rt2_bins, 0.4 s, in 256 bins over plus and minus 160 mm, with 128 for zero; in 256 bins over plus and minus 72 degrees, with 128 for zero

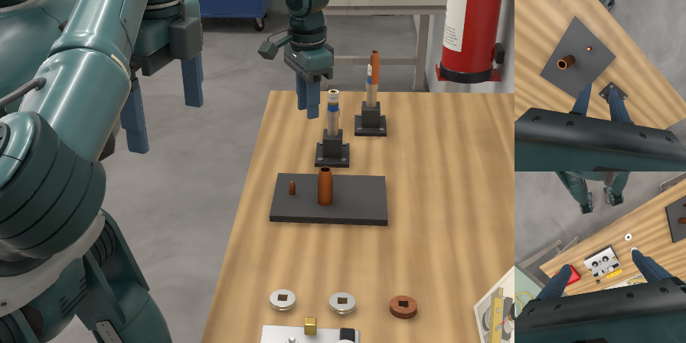R 285 -45 372, 0 0 -100, 0 100 0, 110. L 267 444 164, 0 1 -100, -71 71 1, 32. Base. Camera 667 -611 695, -38 78 -51, 91 41 -4

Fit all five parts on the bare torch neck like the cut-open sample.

0 128 128 128 128 128 128 0 123 85 92 128 128 128 181 128 128 128
